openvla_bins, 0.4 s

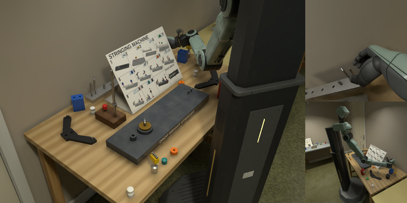R -20 -286 1749, -75 66 -11, -55 -53 64, 36, tips 19 29 149, 31 84 150, 8 84 150, -13 48 80. Base. Camera 895, 1 -81 -59

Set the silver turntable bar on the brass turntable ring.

122 133 127 128 128 128 80 128 128 128 128 128 128 128 128 128 128 128 128 128 128 128
